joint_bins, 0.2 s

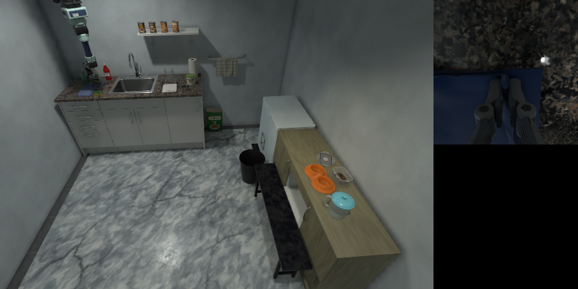R joints 6 0 77 0 -77 33, 323 -33 137, 0 0 -100, -63 -77 0, 6. Torso joints 585. Base. Camera -2721 851 1395, 54 -55 -64, -72 -70 -1

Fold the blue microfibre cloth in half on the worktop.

128 128 129 128 127 128 122 128 128 128 128
